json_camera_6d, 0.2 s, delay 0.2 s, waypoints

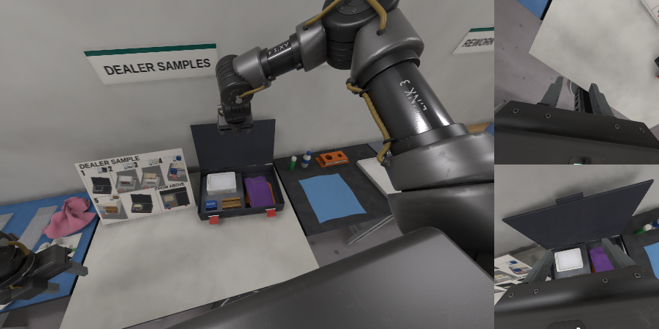R -47 -133 652, -8 12 99, 99 -10 9, 92. L -453 292 422, 0 67 75, 80 -45 40, 50. Base. Head -17 48. Camera 766, 0 -67 -75
{"right": {"position": [-0.047, -0.133, 0.652], "rotation": [-0.107, -0.988, 0.114, 0.991, -0.098, 0.088], "gripper": 0.092}, "left": {"position": [-0.453, 0.292, 0.422], "rotation": [-0.598, -0.598, 0.534, 0.801, -0.447, 0.398], "gripper": 0.050}, "base": [0.000, 0.000, 0.000], "head": [-0.299, 0.841]}

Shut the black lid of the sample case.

{"right": {"position": [-0.053, -0.165, 0.685], "rotation": [-0.106, -0.988, 0.113, 0.991, -0.096, 0.091], "gripper": 0.092}, "left": {"position": [-0.453, 0.293, 0.421], "rotation": [-0.600, -0.599, 0.530, 0.800, -0.453, 0.394], "gripper": 0.050}, "base": [0.000, 0.000, 0.001], "head": [-0.296, 0.841]}
